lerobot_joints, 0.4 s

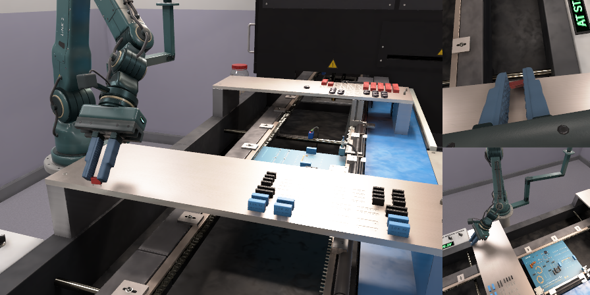R joints 19 9 138 40 9 -129, 261 -276 1026, 6 -69 -72, -100 -9 0, 17. Camera 671 -797 1310, -31 88 -35, 94 33 0
{"j1.pos": 18.6, "j2.pos": 9.1, "j3.pos": 138.0, "j4.pos": 40.1, "j5.pos": 8.7, "j6.pos": -129.2, "grip.pos": 15}

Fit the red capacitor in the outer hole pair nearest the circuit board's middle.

{"j1.pos": 9.5, "j2.pos": 2.9, "j3.pos": 134.6, "j4.pos": 41.3, "j5.pos": 19.2, "j6.pos": -134.0, "grip.pos": 0}
